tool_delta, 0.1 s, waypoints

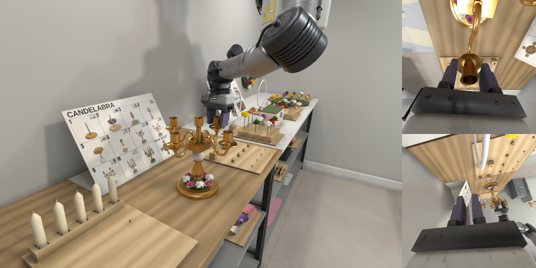R 138 172 1323, -29 82 -49, 85 0 -52, 15. L 65 252 823, -3 100 -2, -76 -1 65, 45. Base. Camera 473, 1 34 94, 100 -2 0

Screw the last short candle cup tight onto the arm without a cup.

R500500500499500501500 L500500500500501454500 B500500500
